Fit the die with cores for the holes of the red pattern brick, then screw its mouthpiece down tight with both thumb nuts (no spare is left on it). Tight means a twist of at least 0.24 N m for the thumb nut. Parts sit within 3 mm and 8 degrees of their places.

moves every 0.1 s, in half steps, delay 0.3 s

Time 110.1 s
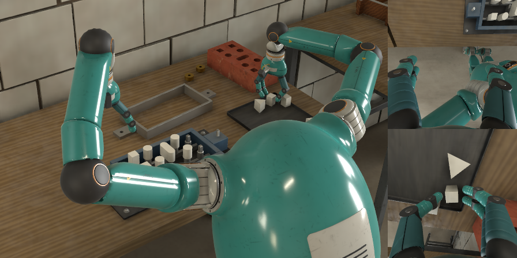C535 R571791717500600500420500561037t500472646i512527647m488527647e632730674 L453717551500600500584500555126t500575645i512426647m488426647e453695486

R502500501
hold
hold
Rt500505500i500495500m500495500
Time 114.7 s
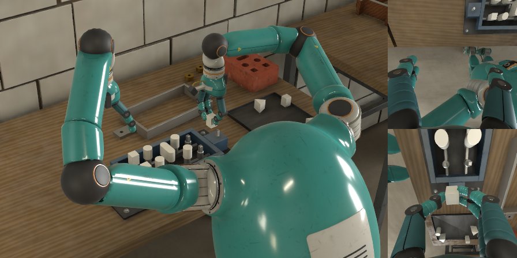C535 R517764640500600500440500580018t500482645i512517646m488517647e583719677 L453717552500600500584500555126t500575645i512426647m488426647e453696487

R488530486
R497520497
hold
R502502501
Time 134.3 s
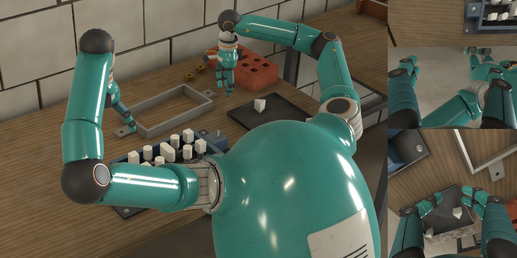C535 R530771695500600500475500597036t500473645i512526647m488526647e603725680 L453717551500600500584500555126t500575645i512426647m488426647e454695486

B512471557
B513468562
B514467566
B515466567
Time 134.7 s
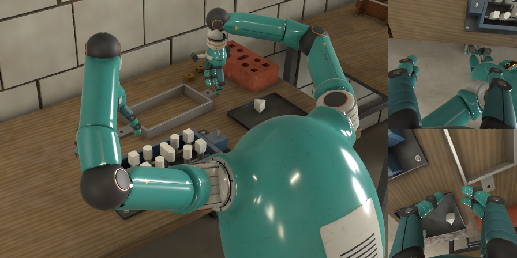C535 R518771698500600500463500593036t500473645i512526647m488526647e589725694 L459717546500600500576500565126t500575645i512426647m488426647e471695480

B514468563
B512471557
B510475549
B508480540
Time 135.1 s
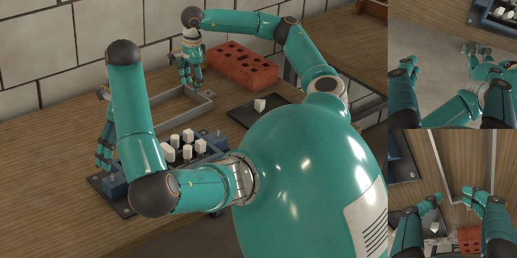C535 R500771700500600500447500585036t500473645i512526647m488526647e574725706 L469717539500600500564500577126t500575645i512426647m488426647e489695477

B505486527
B503493514
hold
hold
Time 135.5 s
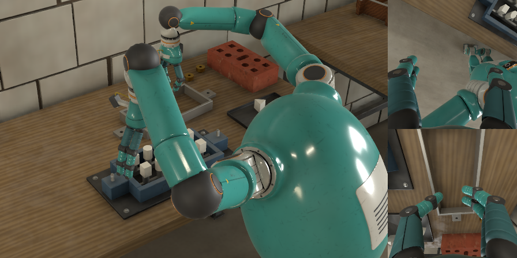C535 R485771699500600500435500576036t500473645i512526647m488526647e557725716 L478717536500600500551500586126t500575645i512426647m488426647e507695477

hold
hold
hold
hold
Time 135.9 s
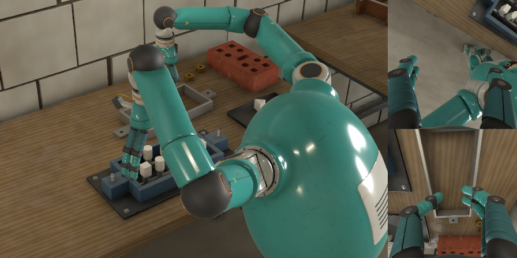C535 R482771699500600500433500574036t500473645i512526647m488526647e554725718 L479717535500600500549500587126t500575645i512426647m488426647e510695477

hold
Rt500499500i500501500m500501500
Rt500486503i500514502m500514502
Rt500459500i500540500m500540500
Rt500439488i500556492m500556492
Rt500442478i500558481m500558481
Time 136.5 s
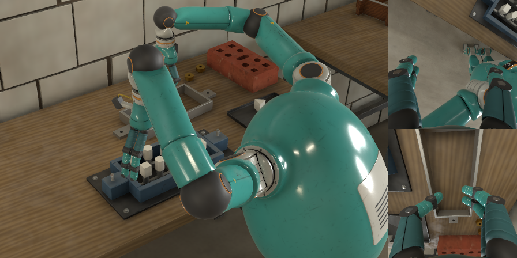C535 R482771699500600500433500574036t500473645i512526647m488526647e554725718 L480717535500600500549500587126t500575645i512426647m488426647e510695478

Ri500540480m500540480
Ri500521487
Rt500492493i500508494
hold
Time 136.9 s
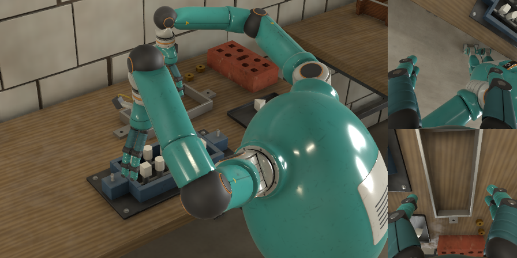C535 R482771699500600500433500574126t500408634i512589638m488589638e554725718 L480717535500600500549500587126t500575645i512426647m488426647e510695478

hold
R501504498t500504504i500494504m500494504
R503512500
R504524501t500505504i500494503m500494503
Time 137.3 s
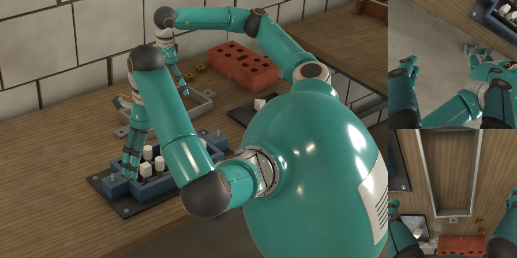C535 R482771699500600500433500574126t500398626i512602629m488601629e554725718 L480717535500600500549500587126t500575645i512426647m488426647e510695478

R504532501t500502501i500499500m500499500
R503540500t500506504i500497502m500497502
R500544500t500503503i500499501m500499501
R500550500500502500500t500504503i500495503m500495503
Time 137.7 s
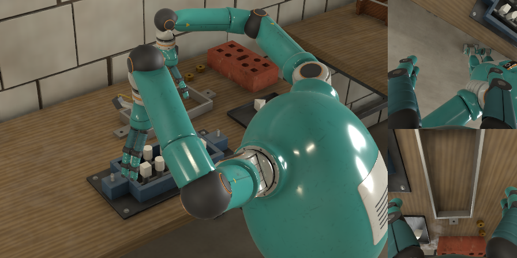C535 R483774699500600500433500574126t500402630i512596633m488595633e554726718 L480717535500600500549500587126t500575645i512426647m488426647e510695478

R500550500t500499500i500499500m500499500
R500546500m500501499
R500540500
R500530500
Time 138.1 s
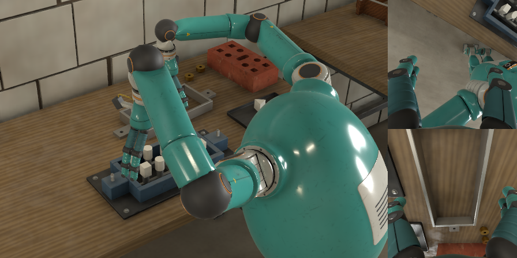C535 R483784699500600500434500575126t500407633i512592635m488591635e555731719 L480717535500600500549500587126t500575645i512426647m488426647e510695478

R500520500t500501500
R501512498
R501506498
R500502500
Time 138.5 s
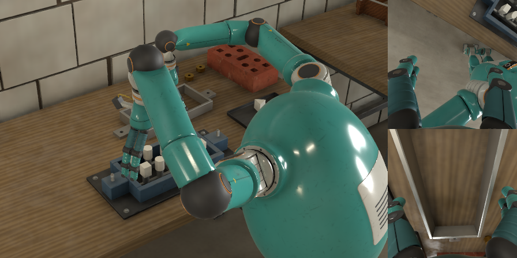C535 R483792699500600500434500575126t500405632i512592634m488593634e555734719 L480717535500600500549500587126t500575645i512426647m488426647e510695478

hold
hold
R500502503t500502502i500495503m500495503
R499502504t500503503i500495504m500495504
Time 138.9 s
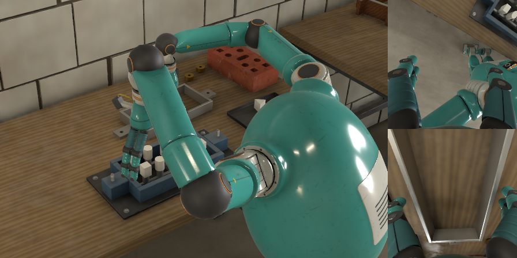C535 R483793699500600500434500575126t500406633i512592634m488593634e555735719 L480717535500600500549500587126t500575645i512426647m488426647e510695478

Rt500503503m500495504
Rt500504504i500497503m500496504
R500500500t500505504i500495504m500494504
Rt500507504i500495503m500493504
Rt500508505i500494504m500493504
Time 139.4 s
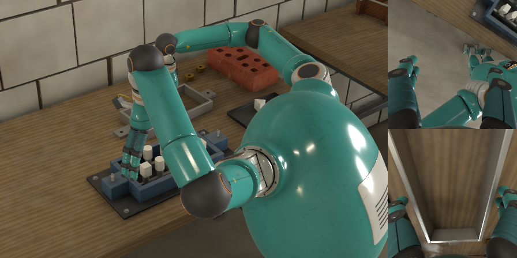C535 R483794699500600500434500575126t500409636i512588638m488588638e555735719 L480717535500600500549500587126t500575645i512426647m488426647e510695478

Ri500494503m500495503
Rt500499499i500495503m500501500
Rt500512505i500490504m500490504
Rt500528509i500480507m500478507
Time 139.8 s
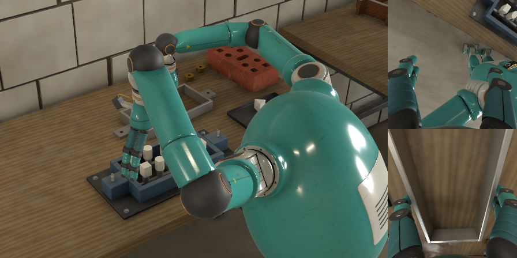C535 R483794699500600500434500575126t500416640i512583642m488582642e555735719 L480717535500600500549500587126t500575645i512426647m488426647e510695478

Rt500540511i500470509m500468509
Rt500539510i500470508
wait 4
R500498500
R500496500
R500492500
R500486500
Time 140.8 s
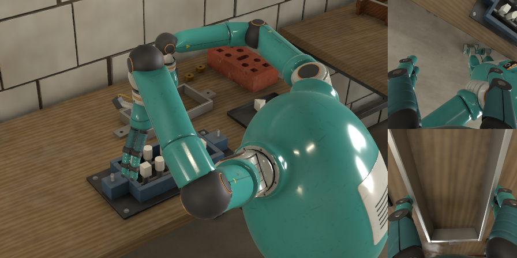C535 R483793699500600500434500575126t500419642i512580643m488580643e555735719 L479717535500600500549500587126t500575645i512426647m488426647e510695478

R500482500
R500478500
R500476500
R498474499
hold
R498480499
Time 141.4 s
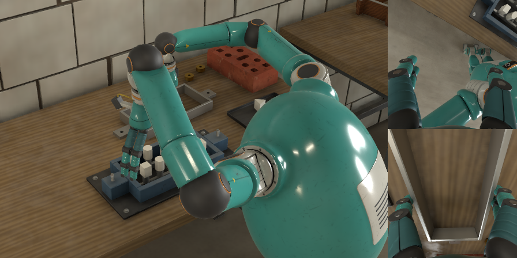C535 R483793699501600500434501575126t500419642i512580643m488580643e555735719 L479717535500600500549500587126t500575645i512426647m488426647e510695478

Rt500539508
Rt500544509i500467509m500467509
R503520500t500530498i500474501m500474500
Rt500520497i500480499m500480499
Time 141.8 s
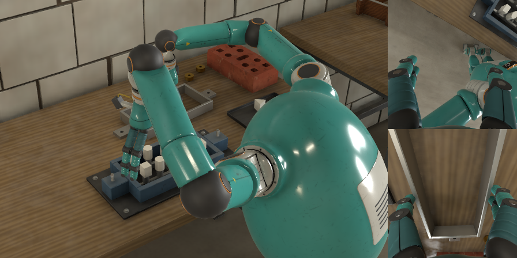C535 R483790699500600500434500575126t500420643i512577644m488577644e555733719 L479717535500600500549500587126t500575645i512426647m488426647e510695478

R500494500500500500500t500473495i500516495m500517495
Rt500471496i500515496m500516496
Rt500483496i500504496m500508496
Rt500503498i500502498m500502498
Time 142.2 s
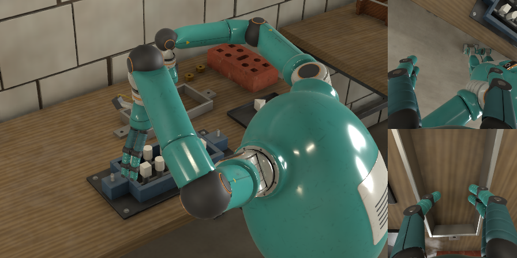C535 R483790699500600500434500575047t500472649i512536650m488536650e555733719 L479717535500600500549500587126t500575645i512426647m488426647e510695478

Rt500509499i500497499m500497499
Rt500507500i500495500m500496500
Rt500503500i500495500
Rt500501500i500495500m500495500
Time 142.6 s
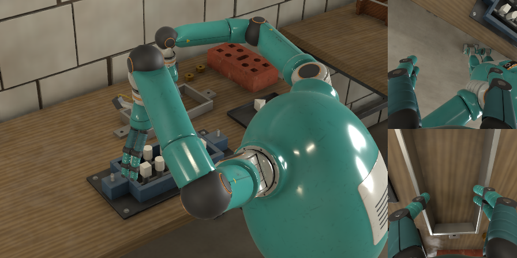C535 R483788699499600500434499575083t500449646i512549647m488550647e555733719 L479717535500600500549500587126t500575645i512426647m488426647e510695478

Rt500501500i500495500m500495500
Rt500502500i500495500m500495500
Rt500503500i500495500m500495500
Rt500505500i500495500m500495500
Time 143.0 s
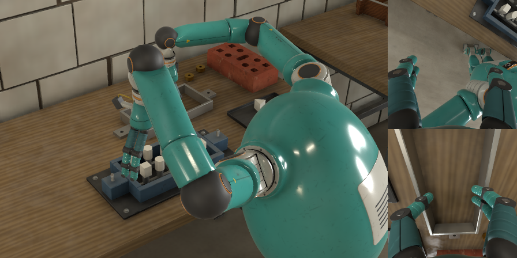C535 R483788699500600500434499575073t500454646i512544647m488546647e555733719 L480717535500600500549500587126t500575645i512426647m488426647e510695478

Rt500505500i500495500m500495500
Rt500505500i500495500m500495500
Rt500505500i500495500m500495500
Rt500505500i500495500m500495500
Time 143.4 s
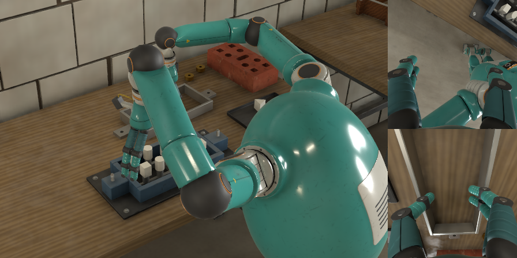C535 R483788699500600500434500575064t500457646i512538647m488540647e555733719 L480717535500600500549500587126t500575645i512426647m488426647e510695478

Rt500505500i500495500m500495500
Rt500505500i500495500m500495500
Rt500505500i500495500m500495500
Rt500505500i500495500m500495500
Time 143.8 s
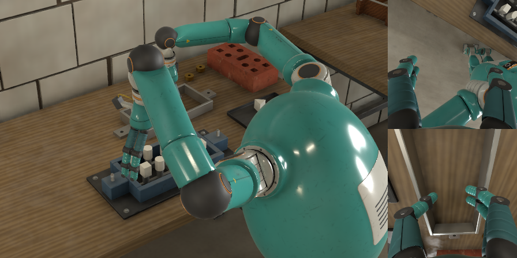C535 R483788699500600500434500575052t500463646i512532647m488534647e555733719 L480717535500600500549500587126t500575645i512426647m488426647e510695478

Rt500505500i500495500m500495500
Rt500505500i500495500m500495500
Rt500505500i500495500m500495500
Rt500505500i500495500m500495500
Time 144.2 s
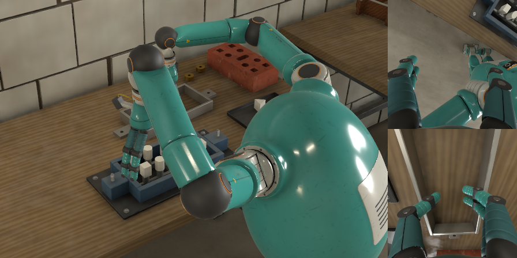C535 R483788699500600500434500575041t500469646i512526647m488528647e555733719 L480717535500600500549500587126t500575645i512426647m488426647e510695478

Rt500505500i500495500m500495500
Rt500505500i500495500m500495500
Rt500505500i500495500m500495500
Rt500505500i500495500m500495500
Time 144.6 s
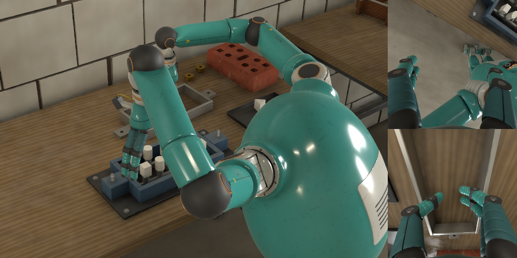C535 R483788699500600500434500575029t500476646i512520647m488522647e555733719 L480717535500600500549500587126t500575645i512426647m488426647e510695478

Rt500505500i500495500m500495500
Rt500505500i500495500m500495500
Rt500505500i500495500m500494500
Rt500505500i500495500m500494500
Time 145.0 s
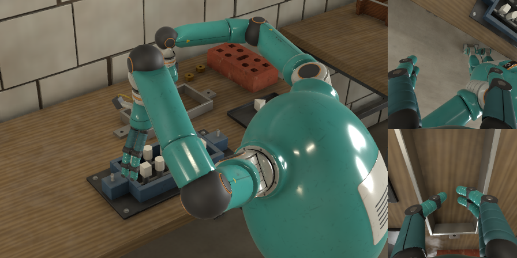C535 R483788699499600500434500575017t500482646i512515647m488517647e555733719 L480717535500600500549500587126t500575645i512426647m488426647e510695478

Rt500505500i500495500m500494500
Rt500497500i500505500m500504500
Rt500487500i500515500m500514500
Rt500479500i500523500m500522500
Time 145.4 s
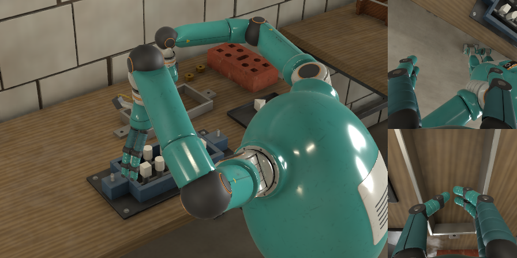C535 R483788699500600500434499575004t500488646i512509647m488510647e555733719 L480717535500600500549500587126t500575645i512426647m488426647e510695478

Rt500475500i500526500m500526500
Rt500474500i500527500m500527500
Rt500474499i500528499m500527499
Rt500476499i500528499m500527499
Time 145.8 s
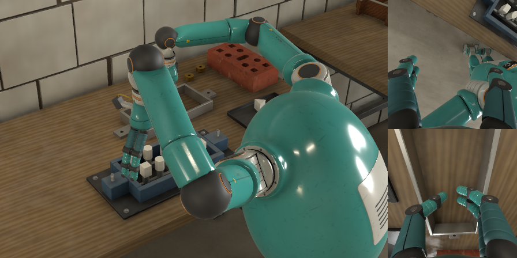C535 R483788699499600500434499575025t500478646i512520647m488520647e555733719 L480717535500600500549500587126t500575645i512426647m488426647e510695478

Rt500473499i500528499m500527499
Rt500474496i500524496m500524496
Rt500475492i500531488m500531488
Rt500479489i500532483m500529485
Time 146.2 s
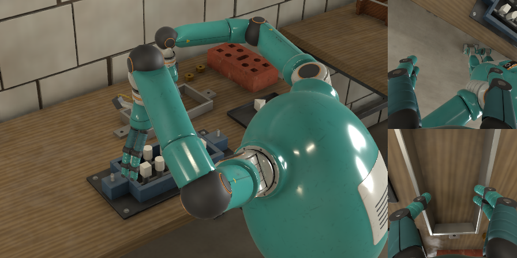C535 R483788699499600500434499575099t500442646i512559647m488558647e555733719 L480717535500600500549500587126t500575645i512426647m488426647e510695478

Ri500516490m500516491
Ri500505496m500505496
hold
hold
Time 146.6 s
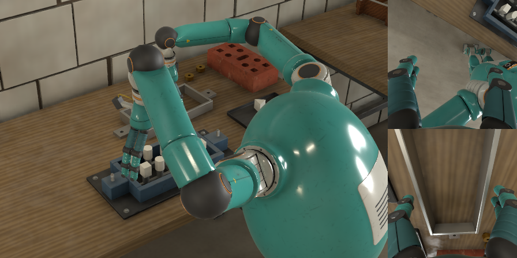C535 R483788699500600500434499575126t500414639i512587638m488587638e555733719 L479717535500600500549500587126t500575645i512426647m488426647e510695478

hold
hold
hold
hold
hold
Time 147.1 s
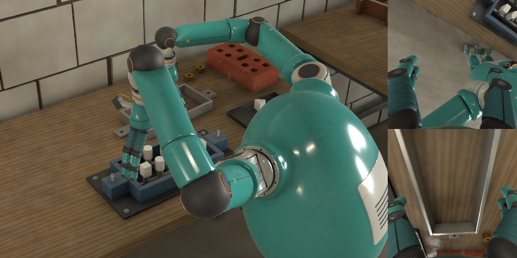C535 R483788699500600500434500575126t500407634i512592635m488592635e555733719 L480717535500600500549500587126t500575645i512426647m488426647e510695478

hold
R500504500
R502508501
R502514501498502499500
R503516503
R504518501
R504518501
R503516500
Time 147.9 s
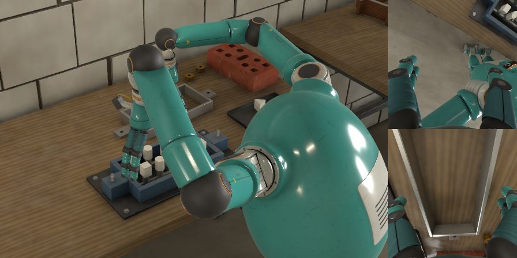C535 R483790699500600500434500575126t500407634i512592635m488592635e555733719 L480717535500600500549500587126t500575645i512426647m488426647e510695478

R502514501
R502510501
R502506501
hold
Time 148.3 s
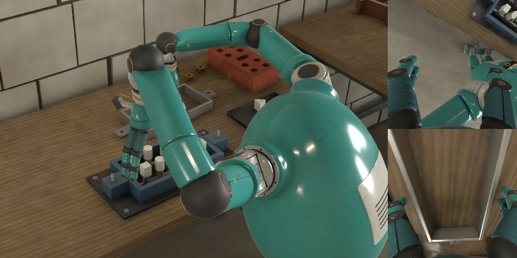C535 R484794699500600500435500576126t500407634i512592635m488592635e556735720 L480717535500600500549500587126t500575645i512426647m488426647e510695478

hold
hold
Rt500507505i500495504m500495504
hold
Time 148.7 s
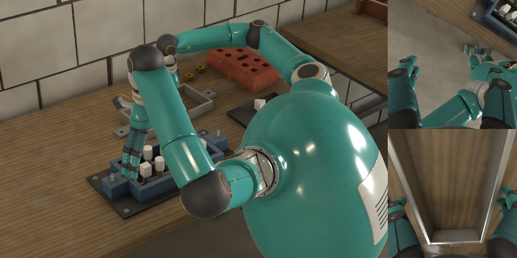C535 R484795700500600500435500576126t500407634i512592635m488592635e556736720 L480717535500600500549500587126t500575645i512426647m488426647e510695478

Rt500507504
Rt500506504i500495504m500496504
Ri500495503m500496503
Ri500495503m500494503
Rt500498498i500498501m500497501
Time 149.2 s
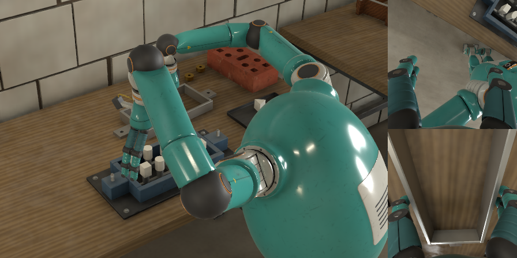C535 R484795700500600500435500576126t500414639i512587638m488587638e556736720 L480717535500600500549500587126t500575645i512426647m488426647e510695478

Rt500512505i500492504m500490505
Rt500527510i500481508m500480508
R501500498t500540510i500470509m500469509
Rm500470509
Rt500537509m500470509
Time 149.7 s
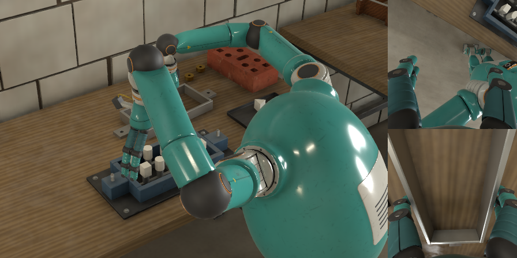C535 R484795700500600500435500576126t500418641i512583641m488583641e556736720 L480717535500600500549500587126t500575645i512426647m488426647e510695478

hold
Rt500537509
hold
R500500500
R500498500
R500494500
R500492500
R500490500502500501500
R500488500
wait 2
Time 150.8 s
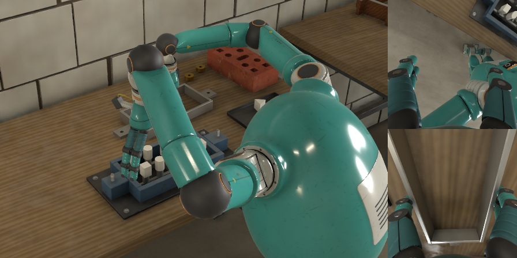C535 R484794700501600499435501576126t500419642i512581642m488581642e556735720 L479717535500600500549500587126t500575645i512426647m488426647e510695478

R500488500
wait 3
R500486500
R498484499
R498482499
R500480500
hold
R500480497
hold
hold
